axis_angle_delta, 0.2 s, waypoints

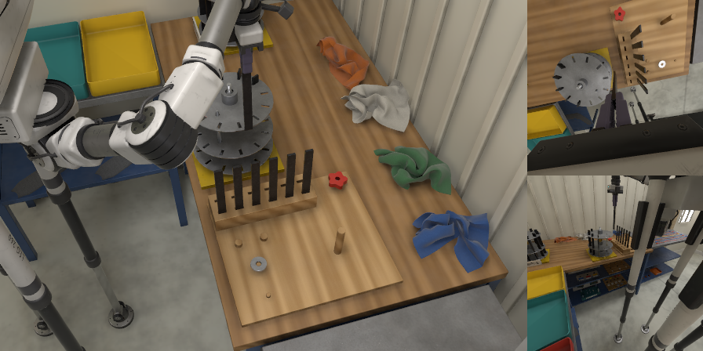R 643 130 1231, 1 0 -100, 21 -98 0, 5. Base. Camera 616 -812 1987, 4 64 -77, 100 -7 0

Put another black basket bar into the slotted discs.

position: -4.6 2.9 1.0; rotation: 0.15 0.99 -0.06 0.2; gripper: 0.0
base: 0.0 0.0 0.0
